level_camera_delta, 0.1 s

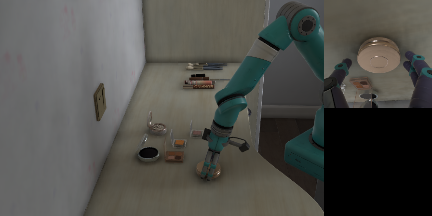R 109 724 1008, -24 97 8, -25 2 -97, 86, tips 0 -51 122, 10 50 124, -10 49 124. Camera 750, -2 46 89, 100 4 0

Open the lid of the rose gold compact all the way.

R501501500500483490501t500500500i500500500m500500500
